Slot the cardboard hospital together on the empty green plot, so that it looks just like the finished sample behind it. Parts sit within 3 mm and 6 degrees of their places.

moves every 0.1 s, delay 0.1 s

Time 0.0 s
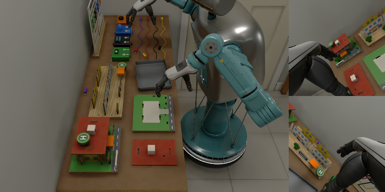C545 R495666538500600500401500486096t515488623i521606624m504606625e504647607 L525674433500600500599500514096t515512623i521394624m504394625e596671405

hold
B498504504
B494515514
B488529526
B483541537
B479548545
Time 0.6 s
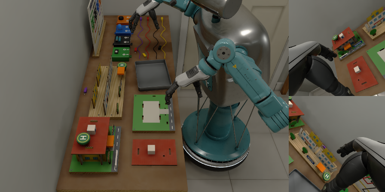C545 R500666524500600500402500481096t515488623i521606624m504606625e505647596 L536674420500600500598500520096t515512623i521394624m504394625e606671399

B478551548
B478550546
B481544541
B485534532
B491521520
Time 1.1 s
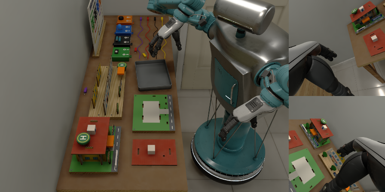C545 R522666480500600500407500464096t515488623i521606624m504606625e514647552 L575674384500600500593500536096t515512623i521394624m504394625e647671375

hold
hold
hold
hold
hold
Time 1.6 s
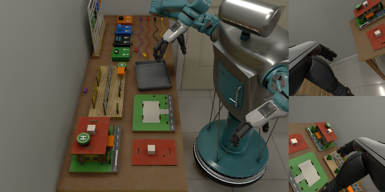C545 R525666476500600500407500462096t515488623i521606624m504606625e517647544 L580674381500600500592500538096t515512623i521394624m504394625e656671372

hold
hold
hold
R502501499499500498500
R504503497497500495500
R506506495495500492500e498504503
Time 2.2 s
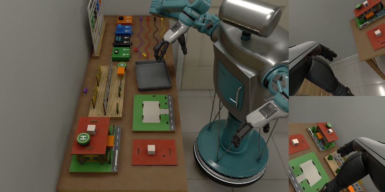C545 R526666475502600499408501462096t515488623i521606624m504606625e517648544 L580674381500600500592500538096t515512623i521394624m504394625e656671372

R510508493494499489500e498504505
R514508491492500486500e497506507
R517508490490501482500e496508507
R520507489489501478500e495511508
R524505489488502474500e495512509
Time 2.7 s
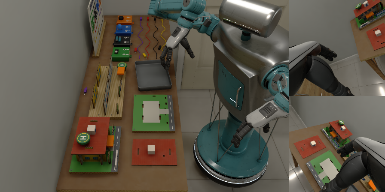C545 R534670470528595485410520461096t515488623i521606624m504606625e515651547 L580674381500600500592500538096t515512623i521394624m504394625e656671372

R527501489488504470500e495512512
R529496489487506466500e495514512
R530490490487508461500e495516514
R529482492489510456500e495518516
R525473493490511452500e496518515
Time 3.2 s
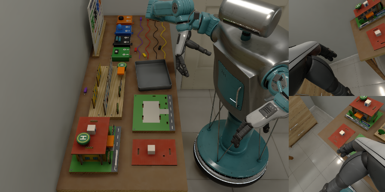C545 R551667463573556461432562460096t515488623i521606624m504606625e512658553 L580674381500600500592500538096t515512623i521394624m504394625e656671372

R518466494491513448500e496521519
R508459496494515444500e497521519
R496454498496515441500e498522519
R482452499498515437500e500520520
R466454501500515434500e501520521
